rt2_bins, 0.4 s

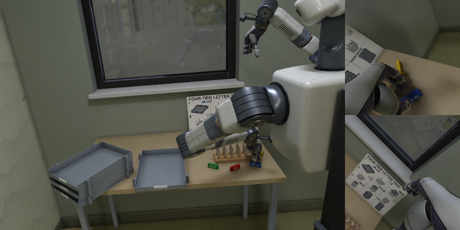R 608 -47 553, 0 0 -100, 100 0 0, 96, tips 15 -12 123, 21 106 124, 4 106 125, -13 107 122, -28 104 102. L 484 -26 44, 0 0 -100, -74 67 0, 21, tips 15 -28 124, 23 -64 125, 6 -64 125, -10 -40 65, -21 -39 59. Base. Camera -581 562 761, 92 -15 -36, -19 -98 -8

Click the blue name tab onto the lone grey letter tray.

0 128 128 128 128 128 128 0 128 128 128 128 128 128 128 128 128 128 128 128 128 128 128 126 129 116 128 128 128 221 128 122 128 128 132 128 128 132 128 128 128 128 128 128 129 128 128 128
